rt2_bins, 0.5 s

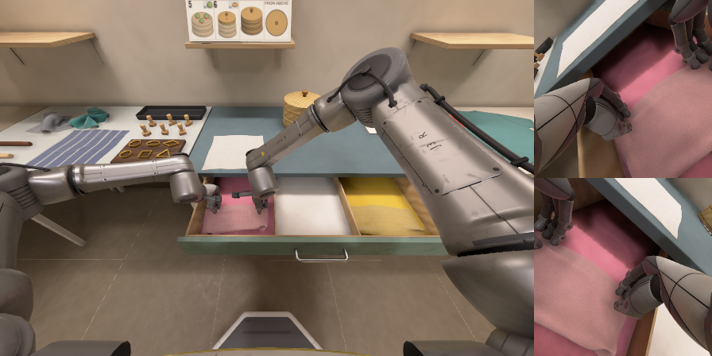R 544 32 702, -20 -1 -98, 98 6 -20, 9, tips 16 38 134, 25 63 135, 6 63 135, -11 64 132. L 548 210 700, -12 0 -99, -99 6 12, 9, tips 16 -38 134, 25 -63 135, 6 -64 135, -11 -64 132. Base. Head 0 46. Camera 135 1 1305, 69 0 -72, 0 -100 0

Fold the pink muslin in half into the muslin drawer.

0 119 128 155 128 114 128 229 128 128 128 127 124 127 128 128 128 128 128 128 121 128 151 127 121 130 232 128 128 128 128 129 128 128 128 128 128 128 128 128 128 128 128 128
